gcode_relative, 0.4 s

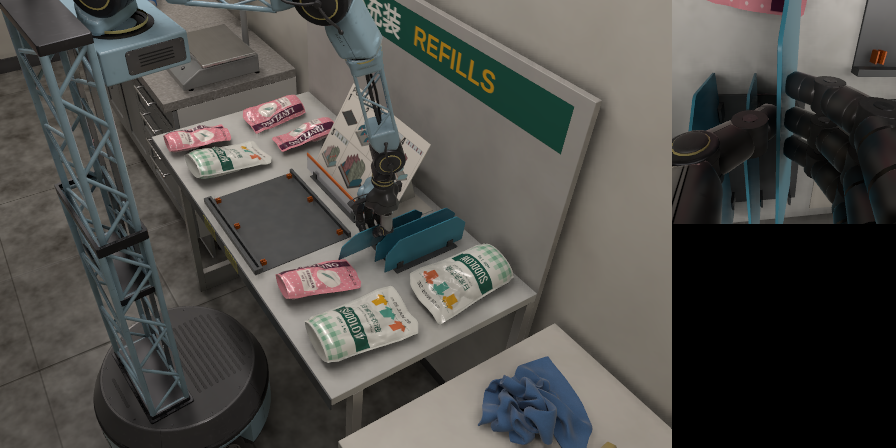R 521 -404 114, 1 12 -99, 9 99 13, 0, tips 0 -12 175, 30 8 178, 0 9 177, -30 10 178. Camera -361 -1431 1301, 44 61 -66, 81 -59 0

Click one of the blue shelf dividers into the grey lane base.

G91 G1 X0.1 Y4.6 Z31.2
